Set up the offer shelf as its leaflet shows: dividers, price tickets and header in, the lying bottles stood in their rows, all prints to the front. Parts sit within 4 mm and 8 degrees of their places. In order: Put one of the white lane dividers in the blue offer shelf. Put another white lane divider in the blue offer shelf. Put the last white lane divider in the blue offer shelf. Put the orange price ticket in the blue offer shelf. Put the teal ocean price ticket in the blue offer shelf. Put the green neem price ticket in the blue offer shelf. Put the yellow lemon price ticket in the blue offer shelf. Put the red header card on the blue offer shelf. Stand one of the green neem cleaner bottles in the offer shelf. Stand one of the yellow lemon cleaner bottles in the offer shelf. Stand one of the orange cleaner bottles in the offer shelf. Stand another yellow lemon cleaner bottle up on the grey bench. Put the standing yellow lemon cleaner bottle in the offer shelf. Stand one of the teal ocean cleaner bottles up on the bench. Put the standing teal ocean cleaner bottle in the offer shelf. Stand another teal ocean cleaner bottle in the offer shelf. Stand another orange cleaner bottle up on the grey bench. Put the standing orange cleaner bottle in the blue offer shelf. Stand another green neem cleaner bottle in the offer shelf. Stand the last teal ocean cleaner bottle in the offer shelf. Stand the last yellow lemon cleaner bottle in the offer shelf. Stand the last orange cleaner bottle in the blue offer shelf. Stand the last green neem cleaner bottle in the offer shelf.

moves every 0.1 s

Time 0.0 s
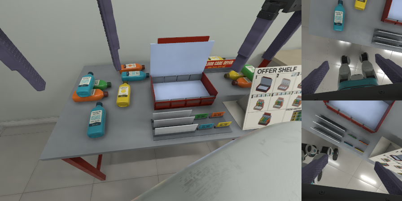C548 R570548325498600499590502544128e620507276 L464538297500600500590500544128e410493250 E474548

hold
E490498
E464492
E431485
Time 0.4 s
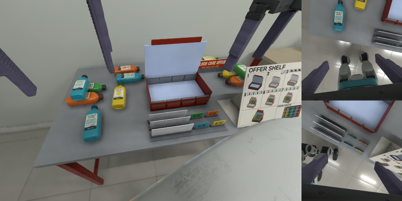C547 R562549330498600499586502551128e616507286 L459538294500600500586500551128e409493242 E469547

E403478
E390476
E398477
E425484
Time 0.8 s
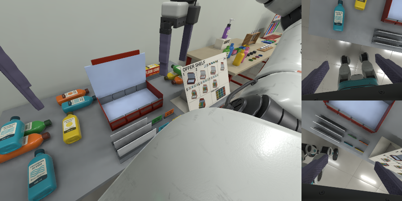C542 R512551347499600498556502583128e580509330 L435540270500600500556500583128e412495202 E444541

hold
hold
hold
hold
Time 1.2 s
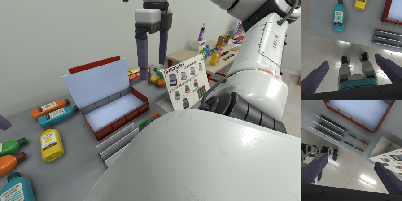C541 R501551348499600498548502588128e570510338 L431541264500600500547500588128e415495194 E438540

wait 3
E509500
E533503
E565506
E592509
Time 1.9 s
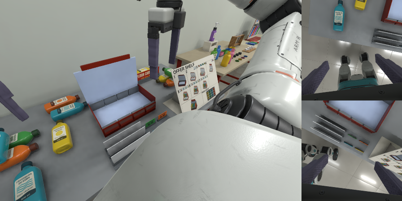C541 R514551347499600498557502582128e582509329 L435541271500600500557500582128e411495203 E445541

E603510
E593508
E563506
hold
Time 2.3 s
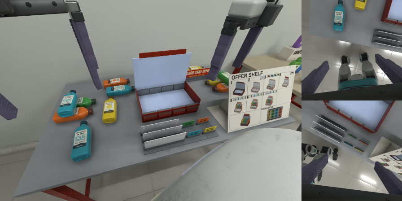C543 R559550331498600499585502553128e615509288 L457540292500600500584500554128e408494239 E467543

hold
hold
hold
hold
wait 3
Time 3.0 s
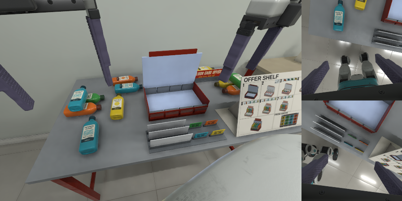C544 R564550329498600499587502549128e617509283 L460540294500600500587500550128e409494243 E470543

R500502501500500501500
R501505501
R502508502499499502500e503507500
R502511503498498503500
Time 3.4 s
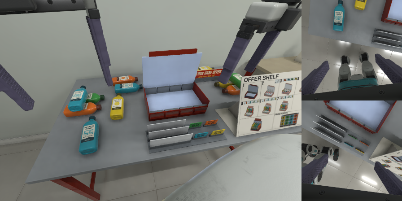C544 R564552329496600498586505550128e618511283 L460540294500600500587500550128e409494243 E470543

R500514504498498504500e505513501
R499517504499497505500e506515501
R498520505499496505500
R496523505498496506500
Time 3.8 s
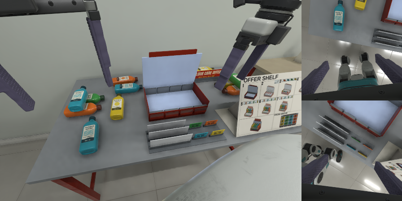C544 R564561331488599495583513554128e620518284 L460540294500600500587500550128e409494243 E470543

R492525505498494506500e503522506
R489526505498493506500e501524509
R485527505498491506500e500525511
R481528504499490506500e497524514
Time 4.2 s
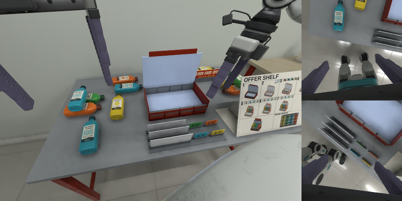C544 R558572333480597490574522563128e621528288 L460540294500600500587500550128e409494243 E470543

R476528503500488505500
R473527502500487505500e493521518
R471526502500486504500
R468524502501484503500e487518522
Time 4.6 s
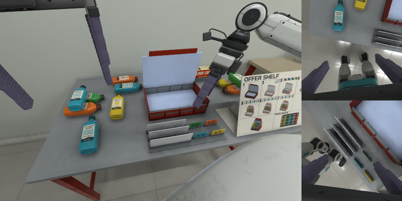C544 R546584334476596485558527577128e618537296 L460539294500600500587500550128e409494243 E470543

R467523500502483503500e485511521 Le499496500
R467521498503483502500e484506520 Le500499500
R468518498504482501500e483505522
R470516498504482500500e482501522
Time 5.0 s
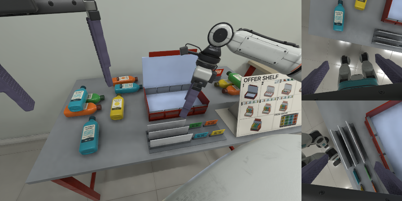C544 R532593334478596483534524591128e610542306 L460540294500600500587500550128e409494243 E470543

R473515498505482498500e481497520 Le501500500
R477513498506483498500e482494519
R480511498506484497500e482491516 Le500500499
R484510500506485497500e482490514
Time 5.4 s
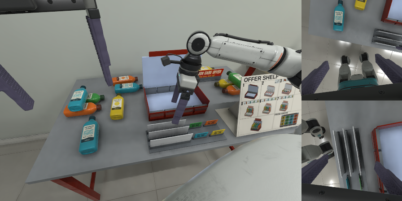C544 R522598333487598486511515598128e602539314 L460540294500600500587500550128e409494243 E470543

R487508501506486496500e483489512
R490507502506487496500e485487510
R493506503505489496500e487487508
R495504503505491496500e490488506
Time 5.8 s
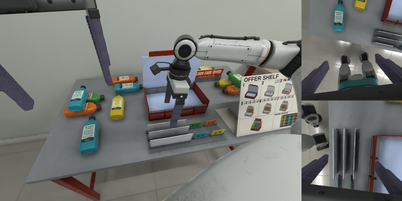C544 R518601334495600493493507600128e595534319 L460540294500600500587500550128e409494243 E470543

R498503503504492496500e491489505
R499503503503494497500
R499502503503495498500e494492502
R499501501502497498500
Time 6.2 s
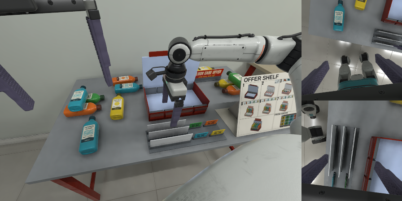C544 R517602336500600498484502599128e591530320 L460540294500600500587500550128e409494243 E470543

R500500501501498499500
hold
hold
hold
R500501500500500500460
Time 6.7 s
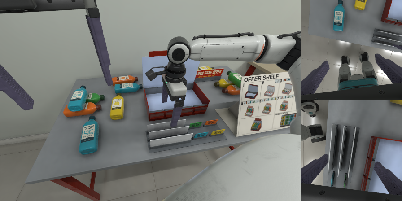C544 R517602336500600498483502599128e591529321 L460539294500600500587500550128e409494243 E470543

R500502500500500500460
R500505499500501500460
R500507499
R500510500500500500460
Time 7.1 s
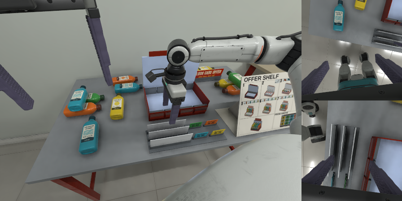C544 R517604336501600498484502599088e591530321 L460539294500600500587500550128e409494243 E470543

R500512500500500500460
R499513500500500500460
R499514500500500500472
R500515500
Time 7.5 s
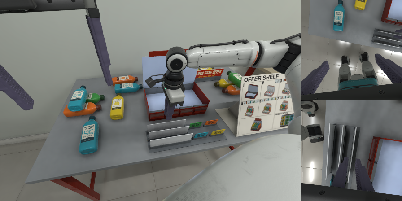C544 R517610336501600498484502599020e590532321 L460539294500600500587500550128e409494243 E470543

R500514500
R500514500
R500514500
R501515500e501502500
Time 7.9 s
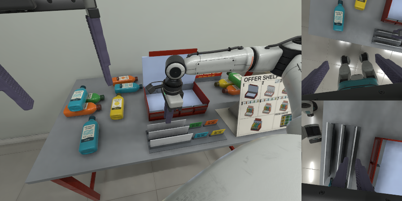C544 R517616336501600498484502599020e590534322 L460539294500600500587500550128e409494243 E470543

R500515500
R500514500
R500515499
R500514500
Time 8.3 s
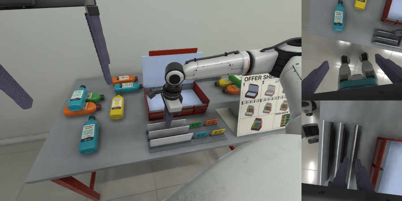C544 R517622336501600498484502599020e589535322 L460539294500600500587500550128e409493243 E470543

R499512500
R500510500
R500508500
R500505500
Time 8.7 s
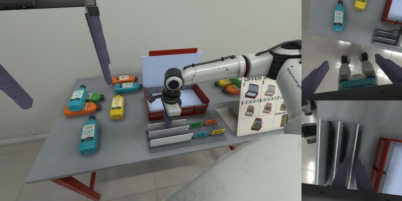C544 R517627335501600498484502599020e588537323 L460539294500600500587500550128e409494243 E470543

R500503500
hold
hold
hold
R500500501500500501480
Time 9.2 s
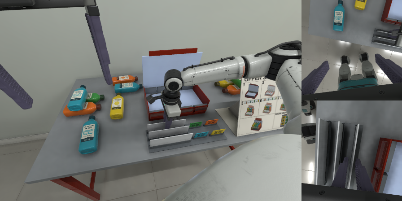C544 R517628335501600498484502599020e588537323 L460539294500600500587500550128e409494243 E470543

hold
R500500500
hold
hold
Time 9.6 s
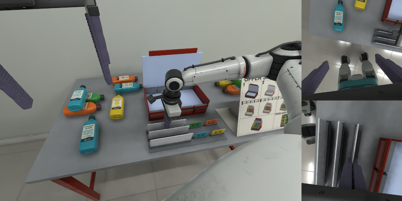C544 R517628336500600498484502599002e588537323 L460539294500600500587500550128e409494243 E470543

hold
R500498500
R500495500
R500488500
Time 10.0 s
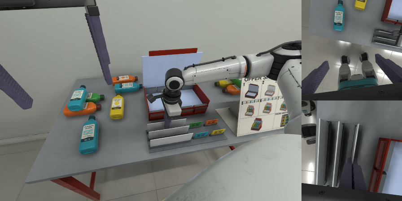C544 R517626336500600498484502599002e589537323 L460539294500600500587500550128e409493243 E470543

R500480500
R499472499e502488498
R500465499
R500458501500501499500
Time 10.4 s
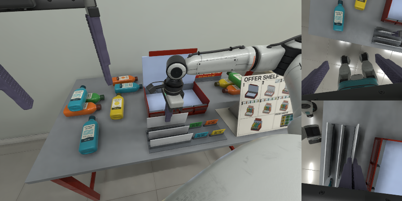C544 R517613336500600498484502599002e590533322 L460539294500600500587500550128e409494243 E470543

R500454503500503499500
R499463507500507500500
R498482513500513500500
R498496517500517499500
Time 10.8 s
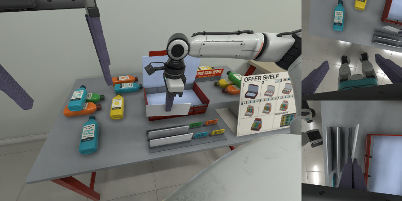C544 R517600340500600498498502600002e590529321 L460539294500600500587500550128e409494243 E470543

R498500518500518500500e493496503
R498500518500518500500
R498500518501518500500
R499501517501518500500
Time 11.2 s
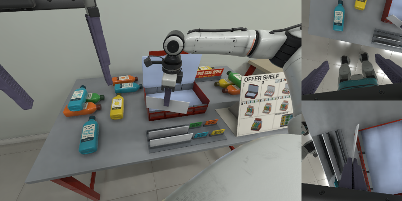C544 R516601347500600498526502597002e587528322 L460539294500600500587500550128e409494243 E470543

R498500517500518500500
R498499518500518500500
R498499518501518500500
R498500517501517500500
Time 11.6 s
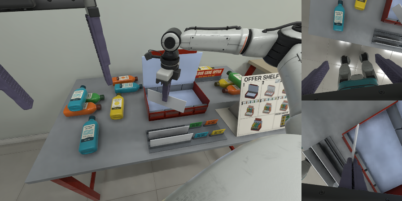C544 R515600355499600499551502586002e584528324 L460539294500600500587500550128e409494243 E470543

R498500517500517500500
R498500518500518501500e492497503
R498500518500518501500
R498499517501518500500
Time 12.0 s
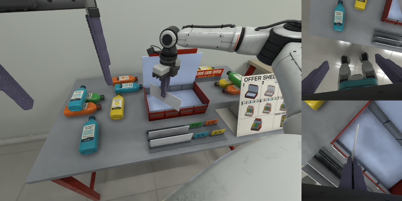C544 R514601363498600498572503569002e580527325 L460539294500600500587500550128e409494243 E470543

R498500517501518500500
R498500518500518500500
R498500518500518500500
R498500518501518500500
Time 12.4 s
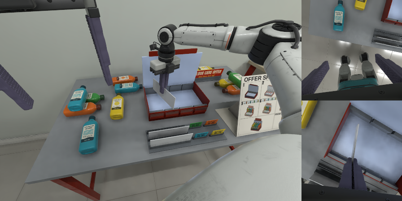C544 R513601370498600499588502547002e576528327 L460539294500600500587500550128e409494243 E470543

R498500517501518500500
R498500517500517500500e487497503
R498500516500516500500
R498502513501513500500
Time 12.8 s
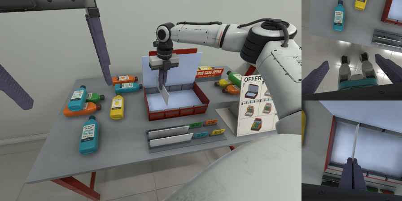C544 R513601377498600499597502523002e570527329 L460539294500600500587500550128e409494243 E470543

R499509509501509500500
R500512506500505500500
R500510503
R499507500
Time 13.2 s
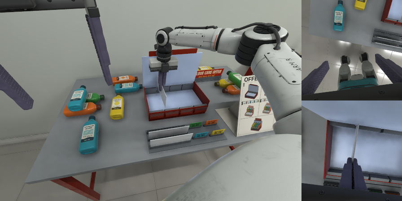C544 R512605379498600500599502516002e568529329 L460539294500600500587500550128e409494243 E470543

hold
R500500500
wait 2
R500500501
hold
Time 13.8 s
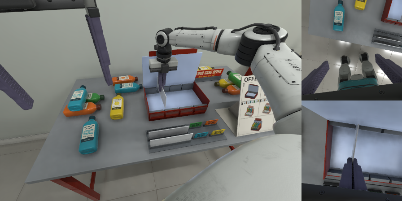C544 R512605380498600500599502517002e568530329 L460539294500600500587500550128e409494243 E470543

R500502502
R500503504
R500505504
R500506502
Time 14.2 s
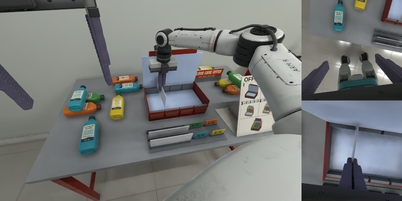C544 R512607381498600500599502517002e567530330 L460539294500600500587500550128e409494243 E470543

R500507501
R500507500
R500507500
R500507500500501500500
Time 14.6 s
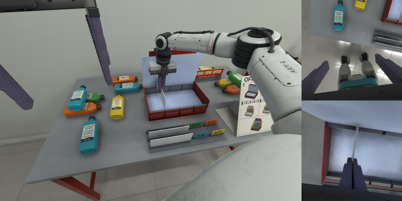C544 R512610381498600500599502517002e567532330 L460539294500600500587500550128e409494243 E470543

R500507500
R501507500
R501507500
R501507500
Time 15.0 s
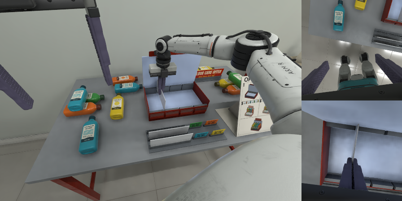C544 R512613381498600500599502516002e567533330 L460539294500600500587500550128e409494243 E470543

R501507500
R501508500
R501508500
R500507500
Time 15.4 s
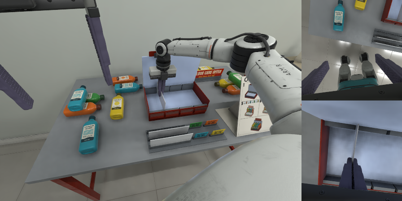C544 R512616381498600500599502517002e566535330 L460539294500600500587500550128e409494243 E470543

R500507500
R500507500
R501507500
R500506500
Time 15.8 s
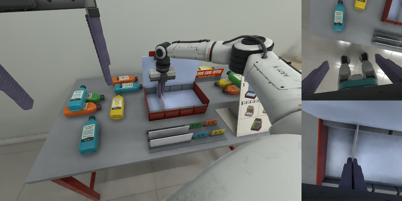C544 R512619381498600500599502516002e566536330 L460539294500600500587500550128e409494243 E470543

R500504500
R500504500
hold
hold
Re499498500
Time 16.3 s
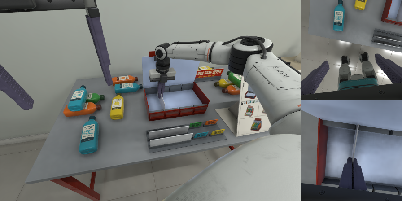C544 R512620381498600500599502516002e566537331 L460539294500600500587500550128e409494243 E470543

R500502500
R500501500
R501499500
R501498500
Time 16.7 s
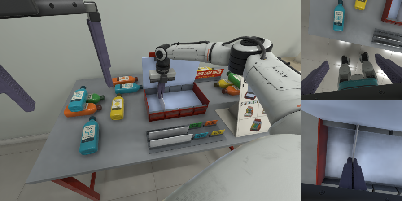C544 R512621381498600500599502516002e566537330 L460541294500600500587500550128e409494243 E470543

R500498500
R500498500
hold
hold
hold
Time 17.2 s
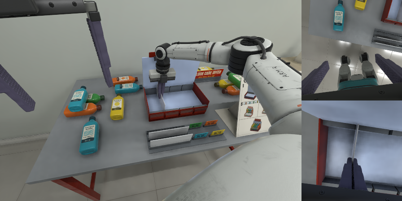C544 R512620381498600500599502516002e566537330 L460540294500600500587500550128e409494243 E470543

R500497501
R500493500
R501489500
R501488500
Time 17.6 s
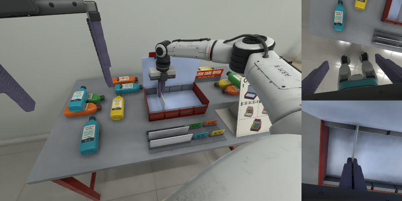C544 R512617381498600500599502516002e566535330 L460540294500600500587500550128e409494243 E470543

R501487500
R501487500
R501486500
R501487500
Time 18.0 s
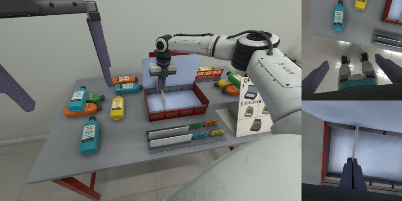C544 R512611381498600500599502516002e567533330 L460540294500600500587500550128e409494243 E470543

R501490500
R500493500
R499497500
R499501500
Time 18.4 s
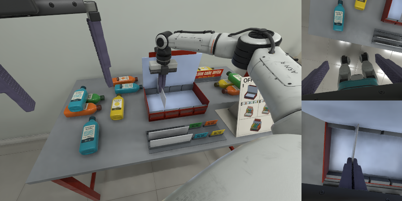C544 R513609381498600500599502516002e567532330 L460540294500600500587500550128e409494243 E470543

R500505500
R500508500
R499509500
R501509499
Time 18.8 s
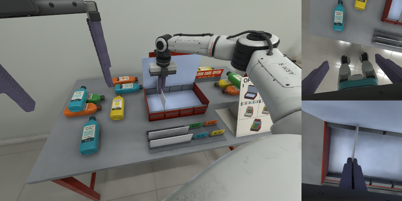C544 R512612381498600500599502516002e567533330 L460540294500600500587500550128e409494243 E470543

R501509500e498500500
R501509500
R500508500
R500508500
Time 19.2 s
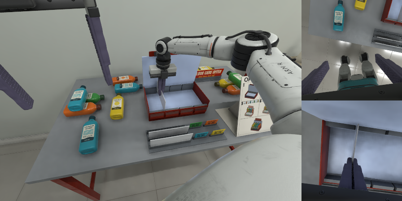C544 R512615381498600500599502516002e566533330 L460539294500600500587500550128e409494243 E470543

R501508500
R501508500
R501509500
R500509501
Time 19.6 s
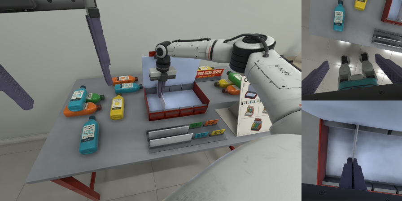C544 R512618381498600500599502517002e566535330 L460539294500600500587500550128e409494243 E470543

R500508501
R500507500
R501506499
R501507499
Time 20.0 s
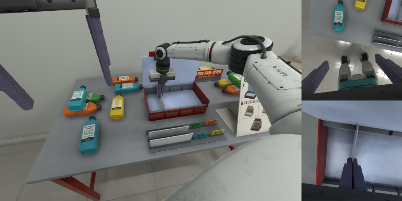C544 R512620382498600500599502516002e566536331 L460539294500600500587500550128e409494243 E470543

R501508499
R501509499
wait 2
R501508499
R501507499
R501505499
R501503499
R501502499
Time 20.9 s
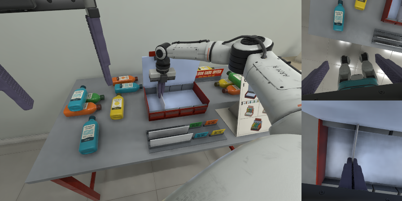C544 R512620381498600500599502516002e566536331 L460539294500600500587500550128e409494243 E470543

R501500499
R501499499
hold
R500498500
hold
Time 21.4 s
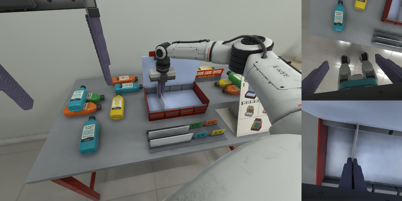C544 R512619381498600500599502516002e566536330 L460539294500600500587500550128e409494243 E470543

hold
hold
R500501500
R500502500500500500518
hold
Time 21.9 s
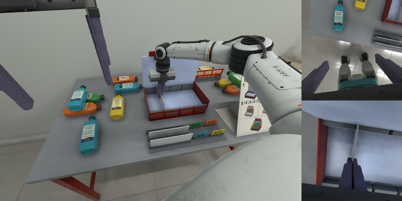C544 R512619381498600500599502517002e566536331 L460539294500600500587500550128e409494243 E470543

hold
hold
hold
hold
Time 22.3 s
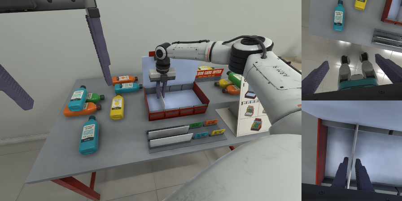C544 R512620381498600500599502516020e566536330 L460539294500600500587500550128e409494243 E470543

R500500500
hold
hold
hold
